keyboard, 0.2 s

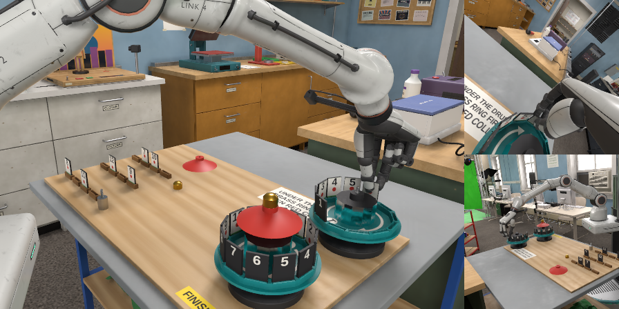R 318 339 772, 6 100 2, 68 -6 73, 0, tips 21 56 177, 33 76 178, 8 77 178, -14 61 79, -31 59 72. Base. Camera 465, 1 34 94, 100 -2 0

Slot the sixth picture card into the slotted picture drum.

> a8 r1 w6 q7
